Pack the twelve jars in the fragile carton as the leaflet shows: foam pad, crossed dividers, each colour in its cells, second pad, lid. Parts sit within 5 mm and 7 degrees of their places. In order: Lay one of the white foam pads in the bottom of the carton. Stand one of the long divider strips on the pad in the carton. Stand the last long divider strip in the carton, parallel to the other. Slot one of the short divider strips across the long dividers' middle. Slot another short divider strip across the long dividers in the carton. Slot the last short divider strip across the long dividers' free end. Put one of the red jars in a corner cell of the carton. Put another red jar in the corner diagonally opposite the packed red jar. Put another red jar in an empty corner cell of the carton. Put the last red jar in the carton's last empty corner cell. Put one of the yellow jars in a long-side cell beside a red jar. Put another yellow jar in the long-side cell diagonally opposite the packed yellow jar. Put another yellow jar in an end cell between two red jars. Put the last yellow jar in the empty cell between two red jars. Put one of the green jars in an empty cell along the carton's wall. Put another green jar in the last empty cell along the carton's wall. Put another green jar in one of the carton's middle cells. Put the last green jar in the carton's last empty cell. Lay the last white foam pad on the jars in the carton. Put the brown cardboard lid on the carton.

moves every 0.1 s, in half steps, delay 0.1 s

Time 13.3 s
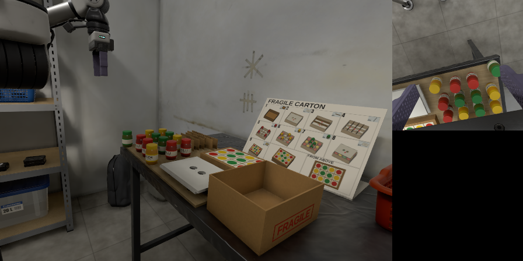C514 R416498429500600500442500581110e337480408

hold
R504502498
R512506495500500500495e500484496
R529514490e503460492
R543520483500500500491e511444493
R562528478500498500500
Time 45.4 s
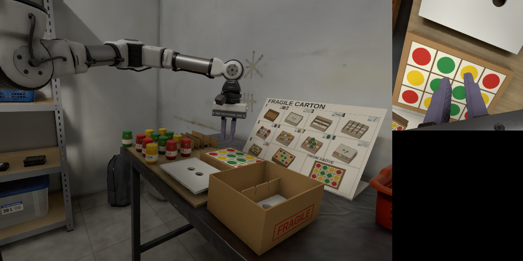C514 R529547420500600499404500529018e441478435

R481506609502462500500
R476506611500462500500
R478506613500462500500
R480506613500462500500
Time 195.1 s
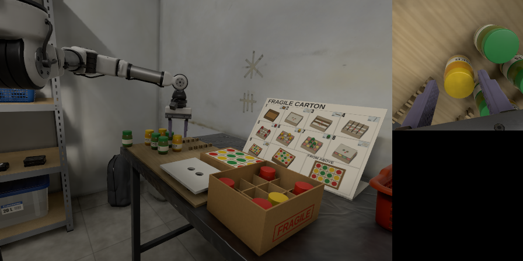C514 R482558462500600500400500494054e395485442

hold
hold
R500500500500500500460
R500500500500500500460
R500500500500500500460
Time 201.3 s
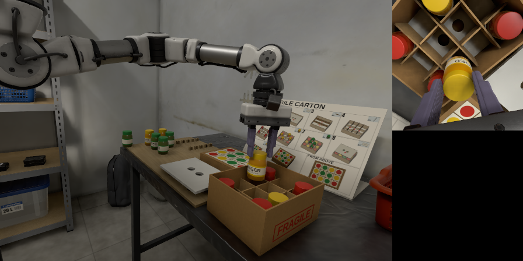C514 R542544371500600500400500494039e466474418

R500512500
R500516500
R500518500
R500518500
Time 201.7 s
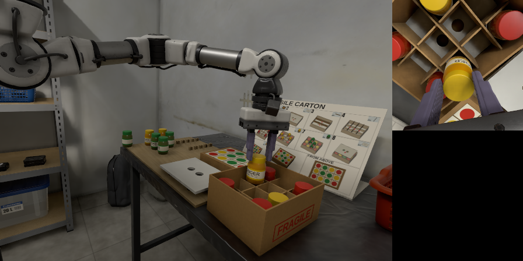C514 R542547371500600500400500494039e466476419

R500518500
R500520500
R498520502
R498520500
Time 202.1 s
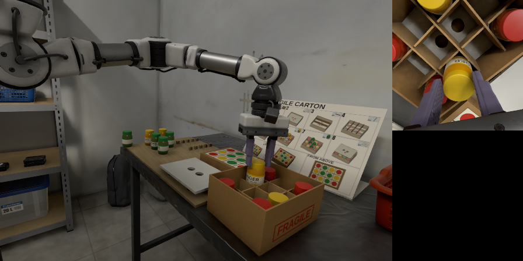C514 R542551371500600500400500494039e467478419

R500518500
R500516500
R500514502
R500512500
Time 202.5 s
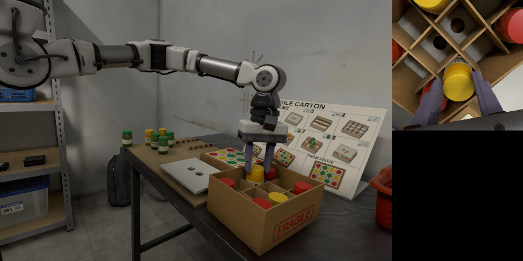C514 R542555371500600500400500494039e467480419

R500512500
R500510500
R498510500
R500508500
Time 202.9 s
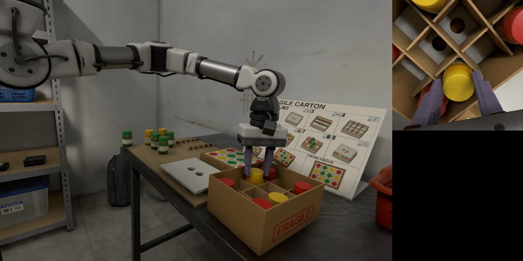C514 R542557371500600500400500494039e468481419

R500506500
hold
R500500500
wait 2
R500502500500500500514
R500502500500500500505
hold
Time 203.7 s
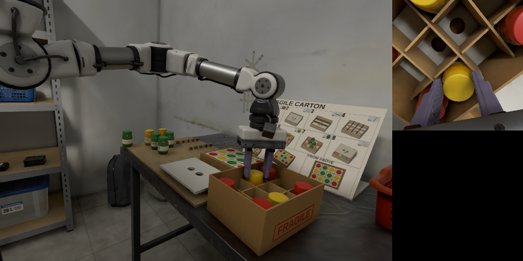C514 R542559371500600500400500494039e468482419

hold
hold
hold
hold
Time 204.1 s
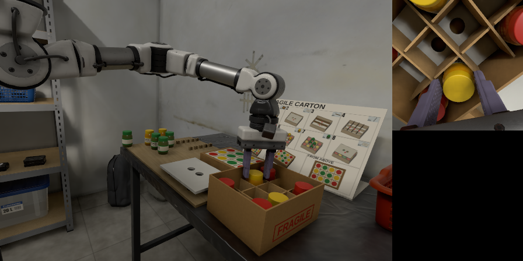C514 R542559371500600500400500494044e468482419

hold
R500496498
R500492496
R500486496
R500484496
R500478498
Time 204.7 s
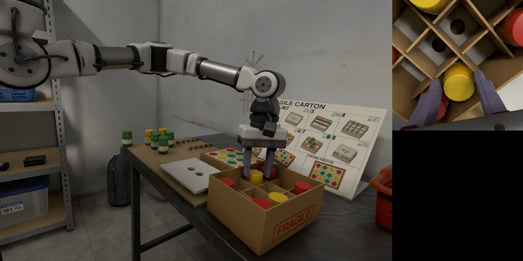C514 R542557371500600500400500494044e468481419

R500474498
R500470500
R500466502
R495456508
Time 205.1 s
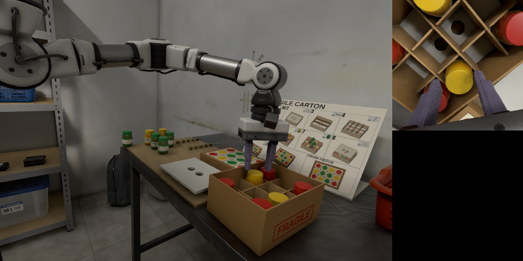C514 R542552370500600500400500494044e467479419

R489452517500502500500
R473464540500504500500
R458480563500506500510
R446492581500508500500
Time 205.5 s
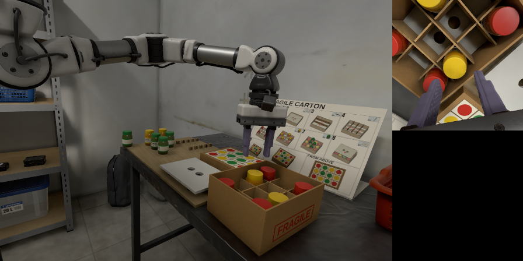C514 R540544374500600500400500496044e463474421

R442498586500510500500
R440502592500510502500
R439504594500510502500
R437502594500510502500e415494536
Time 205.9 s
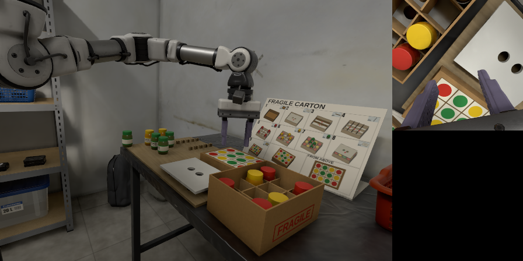C514 R528543391500600500400500502054e448473431

R436502592500510500500
R438500592500510500500
R440500592500510500500
R442500592500510502500
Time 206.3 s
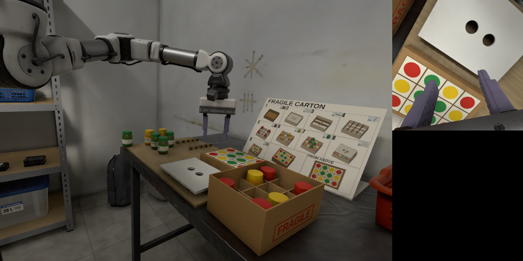C514 R516544409501600500400501509054e430473437

R440502590500510502500
R442504590502508500500
R444506590502508500500
R444506592500510500500
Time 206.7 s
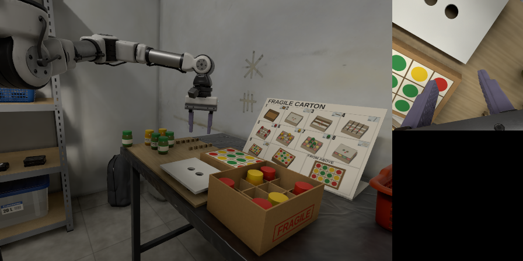C514 R504544428500600500401500516054e415474440

R442504592500510500500
R440502592500510500500
R440502590500510500500
R438502592500510502500
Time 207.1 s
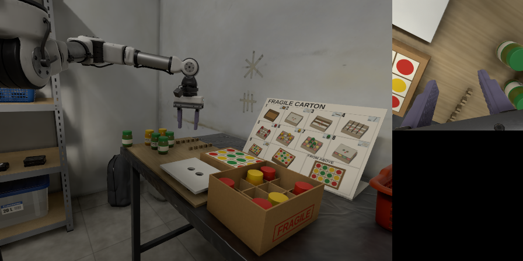C514 R492545446500600500403501522054e402476441

R436500592502508502500
R436500592502508500500
R438502592500510500500
R440506592500510500500
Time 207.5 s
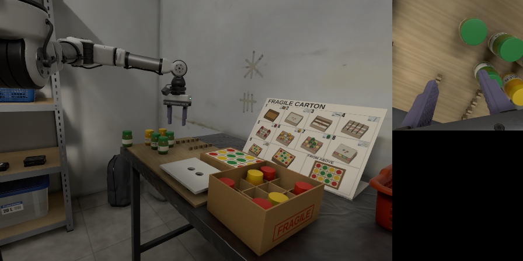C514 R479545464500600500404500529054e392478440

R442506590502510500500
R444506584502508500500
R451506573500508500500
R464512552500506500500
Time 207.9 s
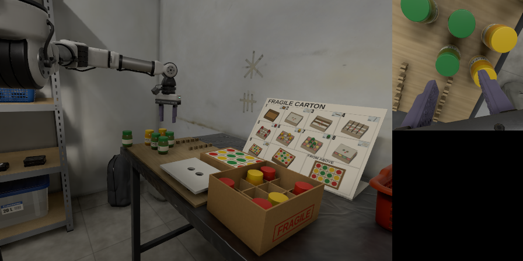C514 R467546482500600500406500535054e387481440

R478520533
R489526517502502500500
R493528510
R498526504
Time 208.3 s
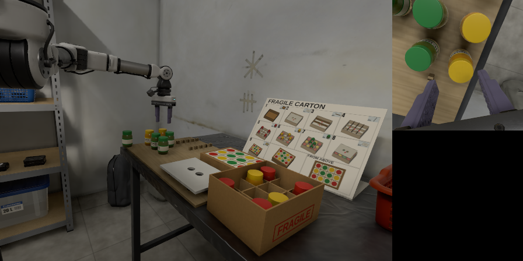C514 R462549490500600500408500538054e386483440

R500522502
hold
hold
hold
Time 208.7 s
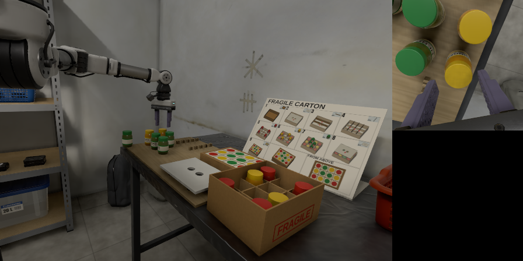C514 R461554491500600500408500538054e386486440

R500504500
R500508500
R498514500
R498516500
R498518500
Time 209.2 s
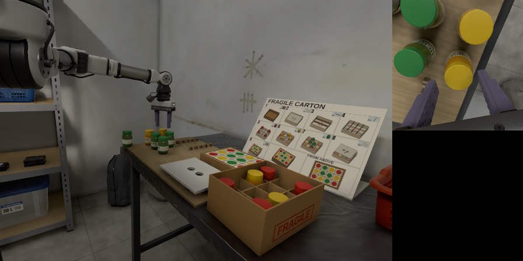C514 R461555491500600500408500538054e386486440

R498518500
R498514500
R498510500
R500506500
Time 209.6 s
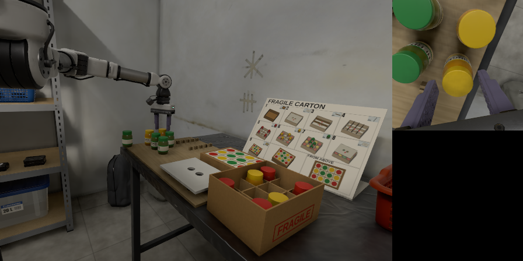C514 R461559491500600500408500538054e386488440

hold
hold
R500500500500500500460
R500500500500500500460
R500500500500500500460
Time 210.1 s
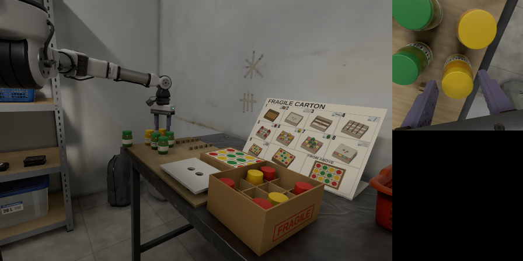C514 R461559491500600500408500538054e386488440

hold
R500500500500500500460
R500500500500500500490
R500500500500500500490
R500500500500500500490
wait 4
R500492500
R500486500
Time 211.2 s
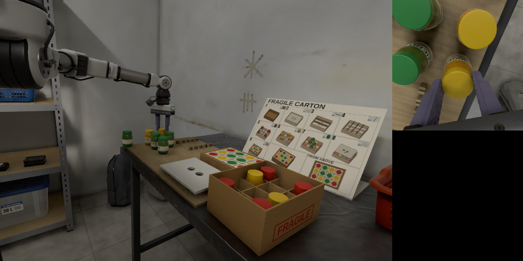C514 R461559491500600500408500538039e386488440

R502478500
R502474500
R502460500
R500448500
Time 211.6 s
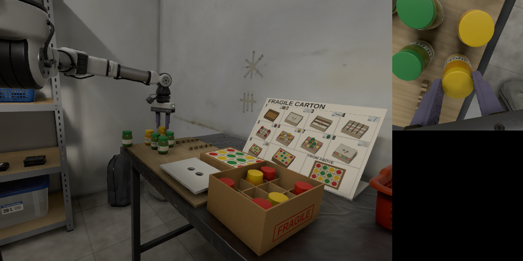C514 R461556491500600500408500538039e386487440

R500432500
R500424500
R502418500
R504422494
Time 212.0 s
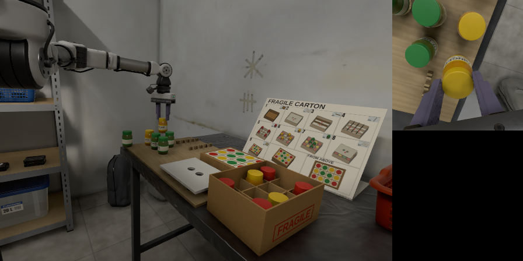C514 R461543491500600500408500538039e386480439

R515434483
R526452470
R544474449
R555490432
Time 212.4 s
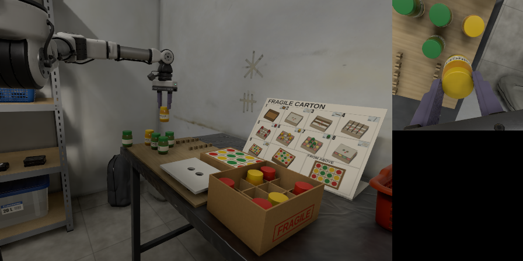C514 R464530488500600500408500538039e387474438

R562498418
R564498414
R566498412
R568498414
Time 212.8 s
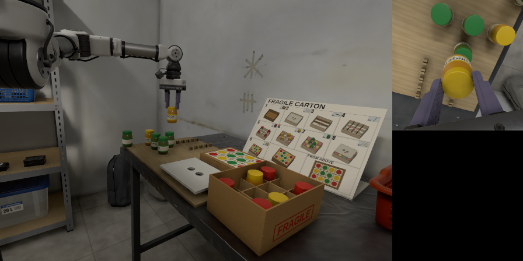C514 R476529473500600501408500538039e391471439

R568500414
R568500416e552486502
R568500416
R566498416
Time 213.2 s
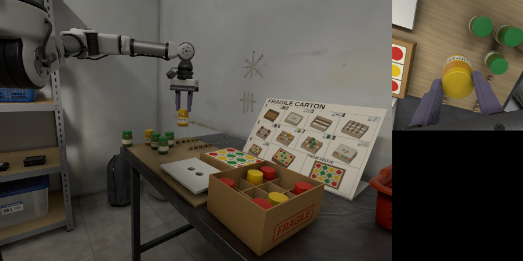C514 R489529456500600500408500538039e400469439

R564500418
R564500418
R566500418
R568500414
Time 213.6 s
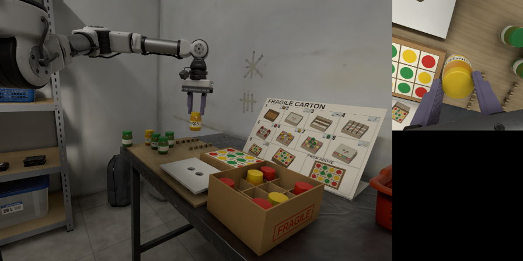C514 R502529439500600500408500538039e412468439

R570500415
R568498416
R568498414
R566498412
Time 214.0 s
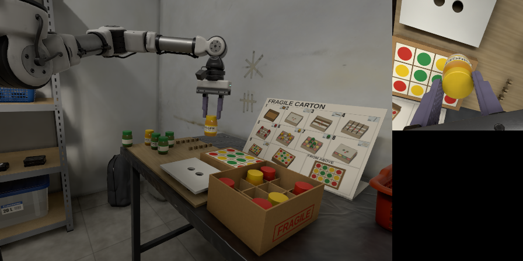C514 R516529422500600500408500538039e427467437

R568498412
R568498416
R568500416
R568502416e581500453
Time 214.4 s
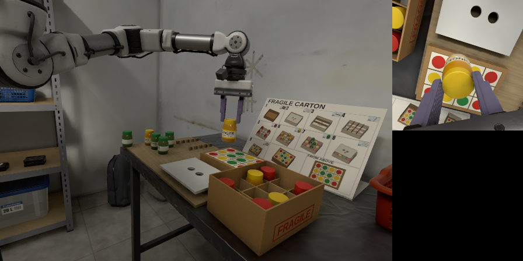C514 R530529405500600500408500538039e444467431

R570502415
R568500414
R568500416
R566500420
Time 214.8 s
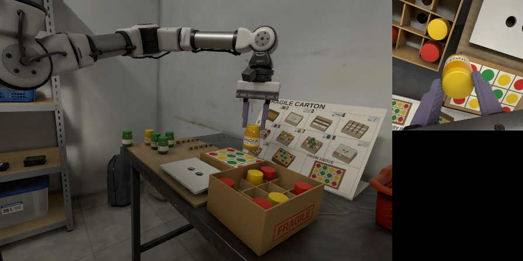C514 R544530388500600500408500538039e460468421

R559502426
R551502433
R537506452
R524510470
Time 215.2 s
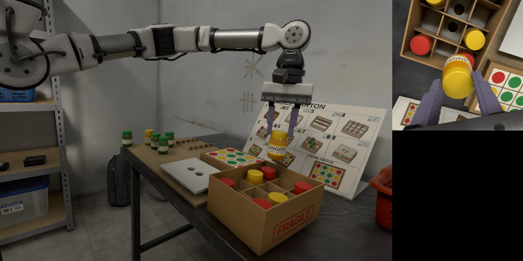C514 R556530373500600500408500538039e474470409

R513516485
R507518490
R502522496
R502526498
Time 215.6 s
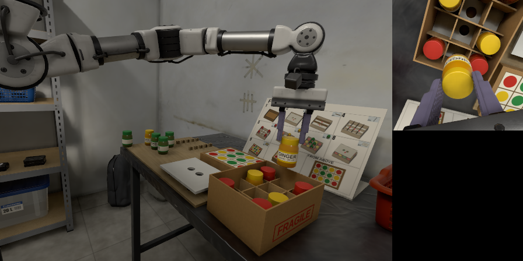C514 R560533369500600500408500538039e477472406

R502528500
R502528498
R500528500
R500528500
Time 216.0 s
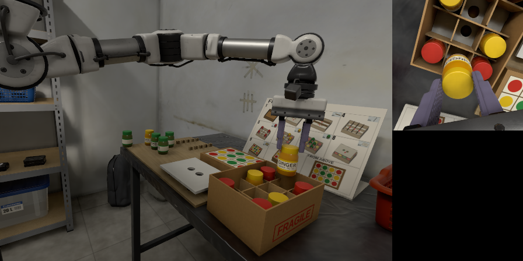C514 R560539368500600500408500538039e478475406

R498524500
R498518500
hold
R500502500
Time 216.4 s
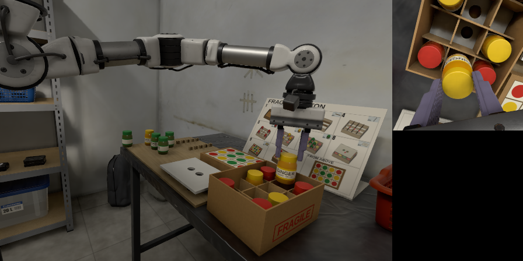C514 R560544368500600500408500538039e478478406

hold
hold
R500502500
R500504502
R500508502
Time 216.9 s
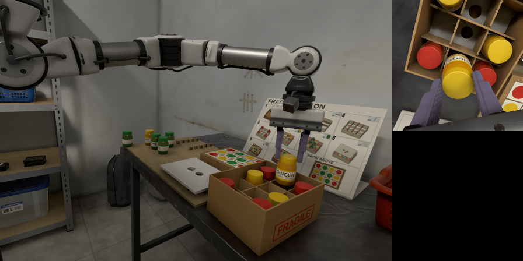C514 R560545368500600500408500538039e478478406

R500510502
R500514500
R500516500
R500518500
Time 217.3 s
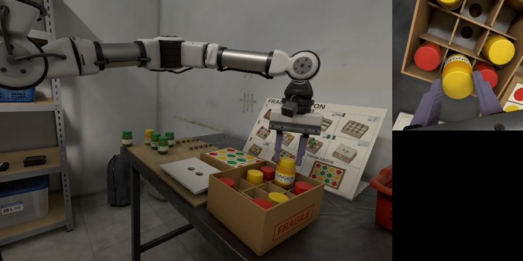C514 R560547368500600500408500538039e478479406

R500518500
R500518500
R500518500
R500520500
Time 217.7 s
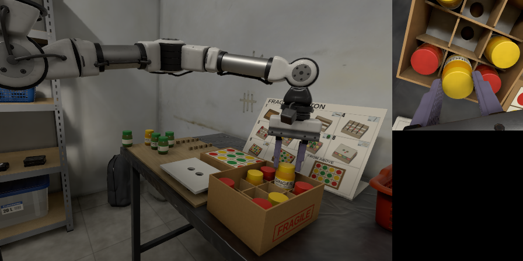C514 R560551368500600500408500538039e479481407

R502520498
R502516498
R500514500
R500512502
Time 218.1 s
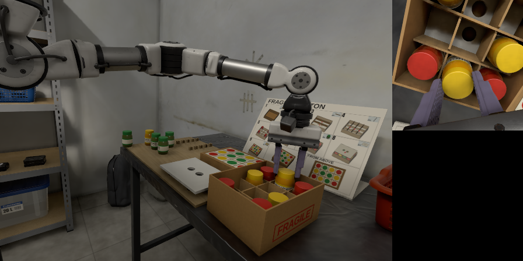C514 R561555368500600500408500538039e479483406

R500510500
R500510500
R498510500
R498508502
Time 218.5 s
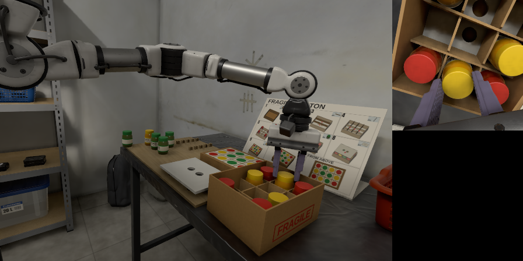C514 R560557368500600500408500538039e480484406

R500506502
hold
hold
hold
R500500500500500500514
